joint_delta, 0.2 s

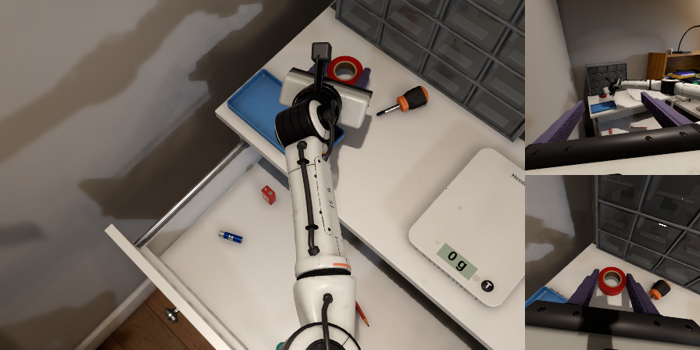R joints 73 49 -74 54 46 -42 -137, 750 -541 258, 73 -31 -61, -39 -92 0, 60. L joints 40 -10 -18 137 -138 95 8, 401 -76 529, 46 -87 -17, -87 -48 10, 128. Torso joints 285. Camera 251 -444 1019, 38 6 -92, -1 -100 -7

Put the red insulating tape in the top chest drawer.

R483598505679472425581490 L500500500500499501501500
